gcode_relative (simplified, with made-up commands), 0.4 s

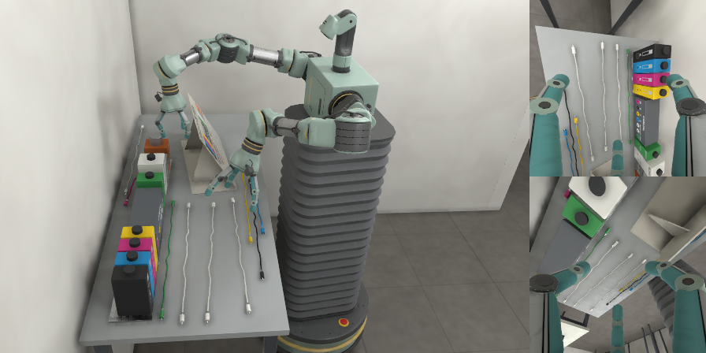R 608 -69 329, -10 11 -99, -99 -8 9, 88, tips 0 -52 147, 45 26 147, -45 26 147. L 484 368 342, 42 18 -89, 82 35 46, 142, tips 0 82 147, 71 -41 147, -71 -41 147. Base. Camera 671 1491 1181, -21 -80 -56, -97 22 4

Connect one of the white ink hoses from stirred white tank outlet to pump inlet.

T1 G91 G1 X0.3 Y3.4 Z0.1 A0.0 B0.0 C0.0 S88.9
T2 G91 G1 X0.4 Y3.7 Z-1.3 A-0.2 B0.0 C0.0 S142.1
M100 (base) -1.0 -13.4 -0.5
